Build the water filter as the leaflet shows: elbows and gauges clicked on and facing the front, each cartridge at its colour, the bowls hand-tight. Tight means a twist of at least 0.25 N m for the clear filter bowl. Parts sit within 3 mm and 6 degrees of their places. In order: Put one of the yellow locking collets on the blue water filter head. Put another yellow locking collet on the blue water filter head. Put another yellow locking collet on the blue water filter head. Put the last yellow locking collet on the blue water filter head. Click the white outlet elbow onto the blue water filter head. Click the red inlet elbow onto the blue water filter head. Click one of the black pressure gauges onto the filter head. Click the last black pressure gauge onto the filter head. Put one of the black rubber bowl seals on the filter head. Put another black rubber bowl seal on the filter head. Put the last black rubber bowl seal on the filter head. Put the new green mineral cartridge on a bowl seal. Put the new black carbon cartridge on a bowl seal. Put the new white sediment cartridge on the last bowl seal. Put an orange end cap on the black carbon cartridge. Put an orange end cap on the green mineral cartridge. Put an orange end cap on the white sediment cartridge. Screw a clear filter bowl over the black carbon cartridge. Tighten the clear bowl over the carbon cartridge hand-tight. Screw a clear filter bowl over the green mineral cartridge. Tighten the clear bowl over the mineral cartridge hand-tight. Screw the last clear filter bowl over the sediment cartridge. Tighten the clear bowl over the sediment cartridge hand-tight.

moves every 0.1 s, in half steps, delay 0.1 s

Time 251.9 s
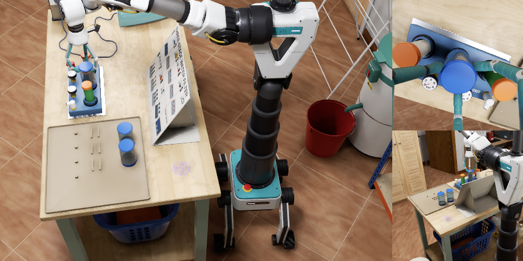C551 R388850614500600500491500400052t500468699i529517699m472517699e444721565

R504498500500654500500
R504498500500654500500
R504500498500654500500
R504500498498654501500
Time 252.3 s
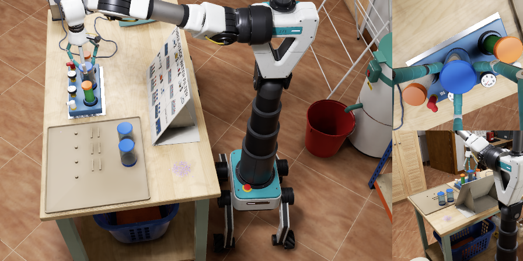C551 R388850614500600500419500441052t500468699i529517699m472517699e443725559

R504500498498654501500
R504498498498654501500
R504498498500654500500
R504498498500654500500
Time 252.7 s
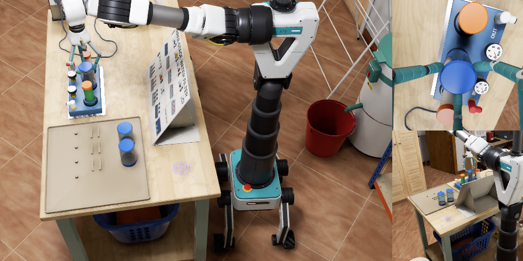C551 R388850614499600500402499522052t500468699i529517699m472517699e442729555

R504498498500628500500
R502498499500584500500e493526490
hold
hold
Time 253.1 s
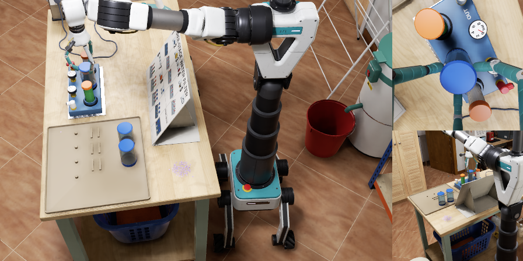C551 R389850614500600500436500577052t500468699i529518699m472517699e442732552

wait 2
R502500499t500511498i483492496m517491496
Rt500504499i494497499m506497499
Rt500499500i501500500m499500500
R502500499500492500500i501500500m499500500
R502498499500450500500t500498500i502501500m499501500
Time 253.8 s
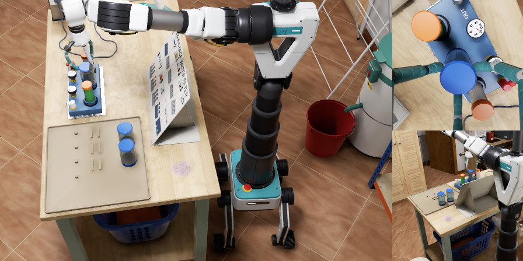C551 R389850614500600500438500579055t500467699i529518699m471518700e442733551

R501498502500404500500t500498500i502501500m499501500
R501498502500366500500t500496500i503502500m498502500
R501496502500348500500i502501500m498502500
R503496501500342500500
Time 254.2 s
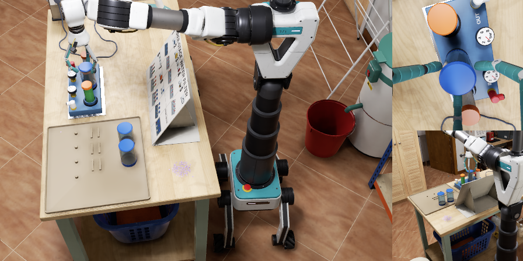C551 R388851614500600500412500548060t500464699i532520699m468519700e442731553

R503496501500340500500t500499500i501500500m499501500
R503498501500340500500t500499501m499500500e497488529
R503498501500340500500
R503498501502340499500t500499500
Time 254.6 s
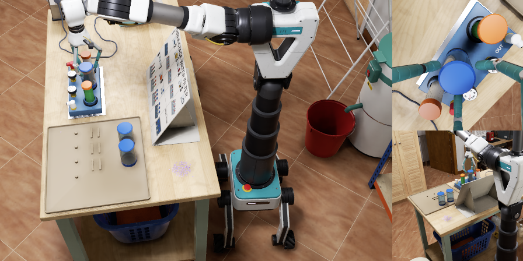C551 R388851614500600500407500463064t500462699i533520699m467520700e442726557

R503496501500340500500t500499500
R503496501500340500500
R503496501500340500500
R503498501501340502500
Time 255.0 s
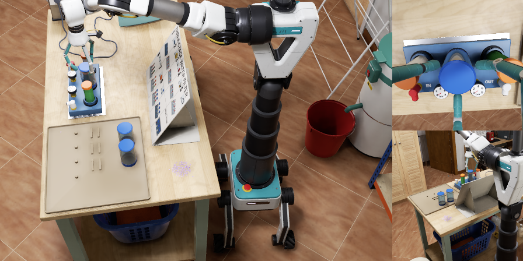C551 R388851614500600500469500405065t500461699i533520699m466520700e443722563

R502498499501340502500
R504498500500340500500e502484551
R503498501500340500500
R503496501500340500500
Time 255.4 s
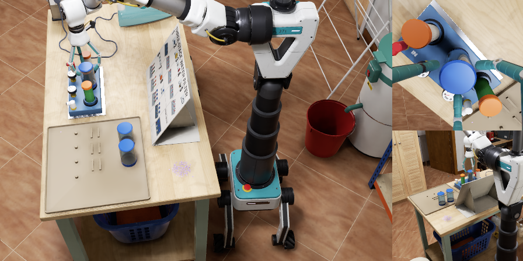C551 R388851614500600500554500416065t500461700i533520699m466520700e445717571

R503496501500340500500
R503496501500340500500
R503496501500348500500
R503498501500390500500
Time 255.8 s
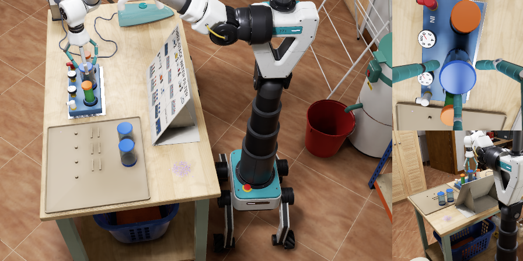C551 R388851614500600500599500489065t500461700i533520699m466520700e447713581

R503498501500438500500
hold
hold
hold
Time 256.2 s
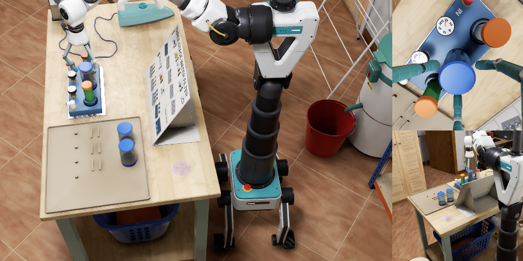C551 R388851615501600500593499536065t500461700i533520699m466520700e448711588

hold
Rt500505500i496497500m504497500
hold
Rt500505500m505497500
Rt500505500i496498500m505497500
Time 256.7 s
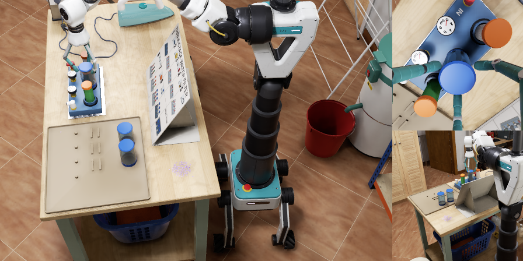C551 R388851614501600500593499537058t500464700i531518699m469518700e448711588

Rt500501500i496498500m501500500
Rt500501499i499499500m502499499
Rt500508498i492495498m510494497
Rt500515497i484491496m518489495
Rt500518496i479488494m523487494
hold
R504496498500524500500
R504496498501566502500m521486494e486520460
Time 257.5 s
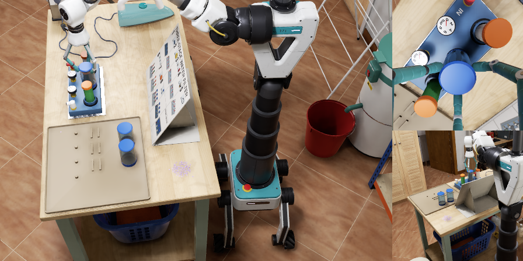C551 R388851614501600500593499536052t500467699i528516699m472517699e448711588

R504496498501608502500
R504498498501634502500
R502498499500644500500
R502498499498646501500
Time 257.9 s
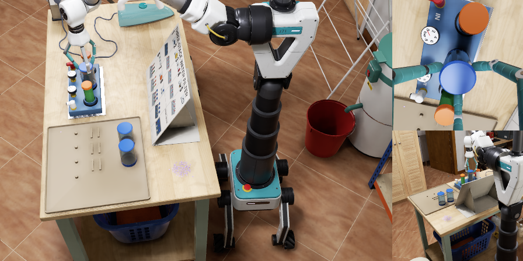C551 R388851614500600500598500481052t500467699i528516699m472517699e447713581

R502498499500648500500
R502496499501648502500i478489494m520485494
R504498498500648500500
R502498499500648500500
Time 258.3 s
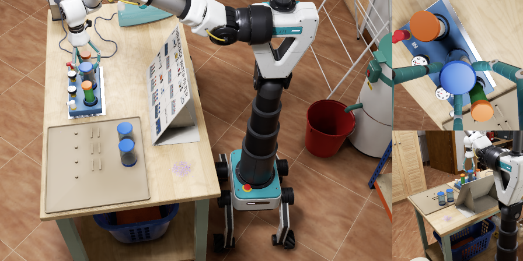C551 R388851614500600500553500415052t500467699i528516699m472517699e445717572

R502498499500648500500
R502498499500648500500
R502498499500648500500
R502498499500648500500
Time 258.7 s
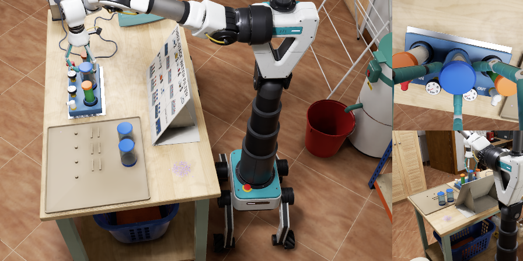C551 R388851614500600500475500403052t500467699i528516699m472517699e443721564

R503498501500648500500e488542464
R502498499500648500500
R503498501500648500500
R503498501500648500500
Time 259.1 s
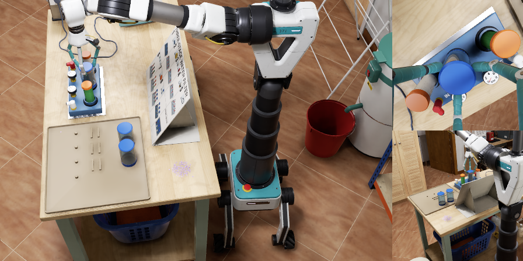C551 R388851614500600500412500452052t500467699i528516699m471516699e442726558

R503498501500648500500
R503498501500648500500
R503498501500648500500
R503498501500648500500
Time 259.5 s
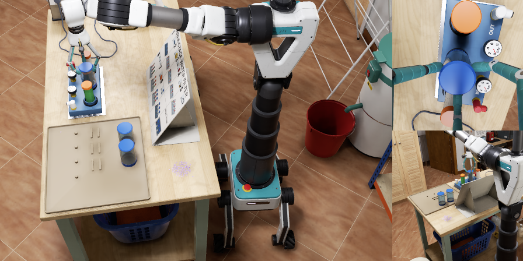C551 R388851614500600500405500531052t500467699i528516699m471516699e441730554

R503498501500624500500
R504496500500580500500
Ri479490494m520485494
R504496500500514500500
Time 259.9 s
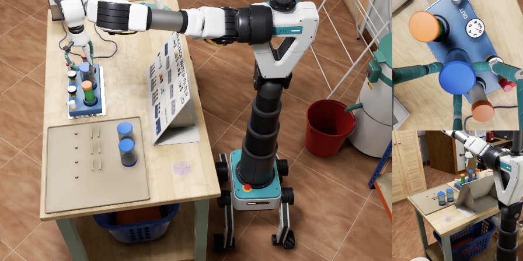C551 R388851614500600500441500581052t500467699i528516699m471517699e441733552

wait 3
R503498501t500512498i484491496m515488496
Rt500504499i495497499m505496499
Rt500499500i501500500m499500500
R504496500500492500500t500499500i501501500m499501500
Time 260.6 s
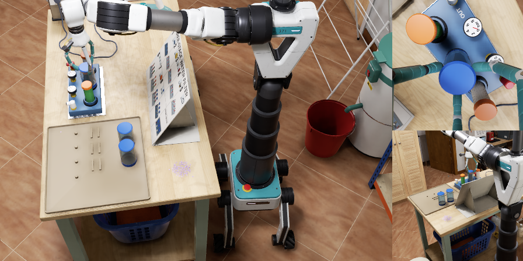C551 R388851614500600500444500583054t500467699i528517699m470517699e441733552

R504496500500452500500t500498500i501501500m499501500e495508507
R503496501500404500500t500498500i502501500m498501500
R503498501500366500500t500496500i503501500m497502500
R502498499500350500500t500498500i503501500
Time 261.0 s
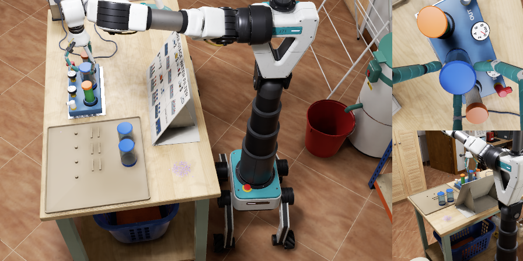C551 R388851614500600500422500563059t500464699i530519699m468518699e441733552

R503498501500344500500t500498500i503501500
R503496501500342500500
R503498501500342500500e497488529
R503496501500340500500
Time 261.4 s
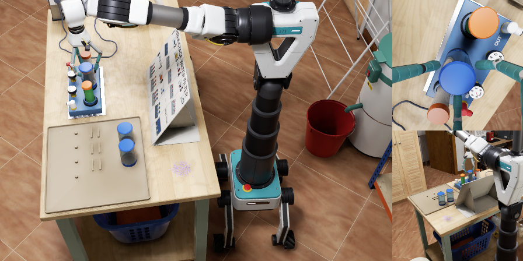C551 R388851614500600500402500482064t500461699i533520699m466519699e442728555

R502498499500340500500
R503496501500340500500
R503498501500342500500
R503498501500342500500
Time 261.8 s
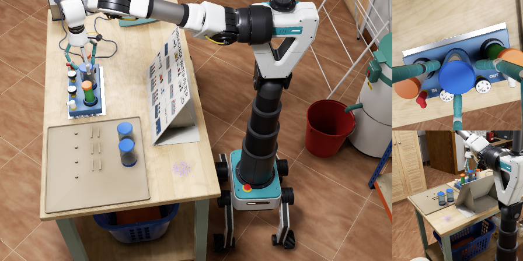C551 R388851614500600500451500413064t500461699i534520699m466519699e443724560

R503498501500342500500e499486541
R503496501500342500500
R503496501500342500500
R502496499500340500500
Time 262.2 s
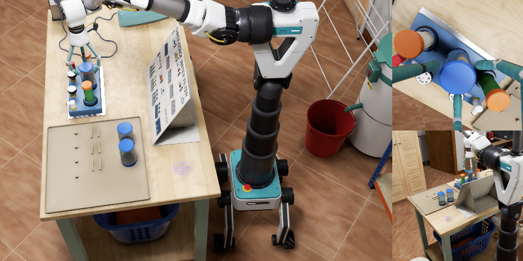C551 R388851614500600500535500406064t500461699i534520699m466519699e444720567

R503498501500340500500
R503498501500342500500
R503498501501342502500
R503498501499350503500
